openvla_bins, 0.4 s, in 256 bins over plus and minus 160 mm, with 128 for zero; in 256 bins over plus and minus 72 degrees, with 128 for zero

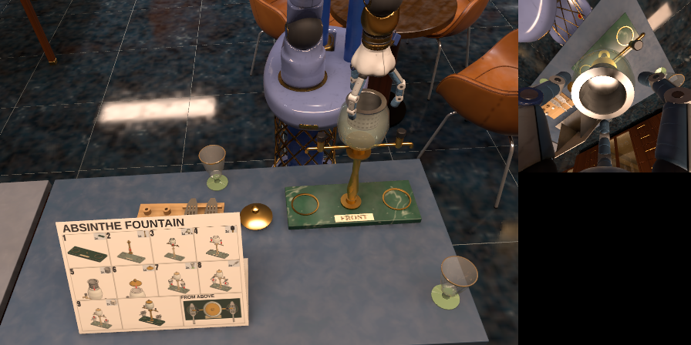R 251 -169 1036, 5 67 74, 34 68 -65, 107, tips 0 -62 147, 53 31 146, -53 30 147. Base. Camera 1065, -5 -67 -74

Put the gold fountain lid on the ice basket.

125 113 111 128 128 128 194 128 128 128 128 128 128 128 128 128 128 128 128
